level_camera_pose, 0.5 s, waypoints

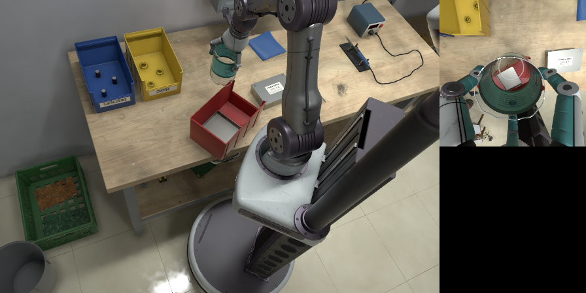R 127 766 773, -9 97 21, 99 11 -12, 80, tips 0 -50 123, 39 22 123, -39 22 123. Camera 1052, 11 86 50, 99 -13 0
R532692443491597521599511488080t500500500i500500500m500500500

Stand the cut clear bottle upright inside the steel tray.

R537707421492598517599510492065t500512500i480487497m521485496
